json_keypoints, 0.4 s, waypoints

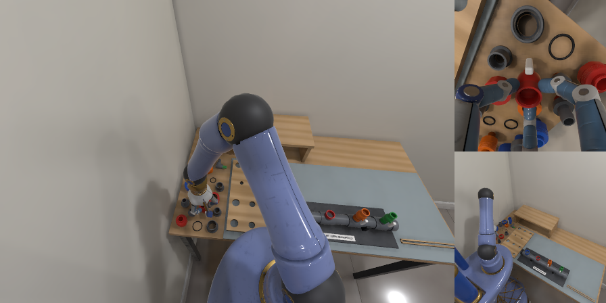R 333 290 63, 1 0 -100, -4 100 0, 28, tips 0 -24 145, 19 9 144, -19 10 145. Base. Camera 15 158 843, 61 6 -79, 10 -100 0
{"arm": {"points": [332.4, 290.1, 182.6, 333.9, 266.4, 62.5, 332.1, 314.5, 62.7], "thumb": [0.0, -23.9, 145.2], "index": [18.8, 9.3, 144.4], "middle": [-18.6, 10.1, 144.5]}, "base": [0.0, 0.0, 0.000]}

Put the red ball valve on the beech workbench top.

{"arm": {"points": [333.3, 288.7, 181.3, 335.1, 264.1, 61.2, 333.2, 314.5, 61.4], "thumb": [0.0, -25.5, 145.6], "index": [19.9, 10.6, 144.2], "middle": [-20.1, 11.1, 144.6]}, "base": [0.2, 0.4, 0.000]}
